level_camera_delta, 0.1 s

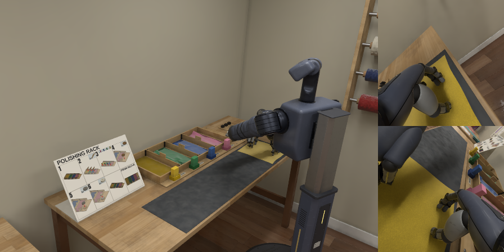R 483 990 2126, 0 100 0, -65 0 -76, 46, tips 15 17 125, 24 77 126, 6 77 126, -10 41 66, -21 39 60. L 611 990 2016, 0 100 0, -65 0 -76, 46, tips 15 -16 124, 24 -77 125, 7 -77 125, -10 -40 66, -22 -39 59. Base. Camera 1009, 1 38 93, 100 -4 0

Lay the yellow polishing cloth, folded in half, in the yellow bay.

R500504499500500500499t500500500i500499500m500499500r500500499l500500500 L500504499500500500501t500500500i500501500m500500500r500500499l501501500 B500500500
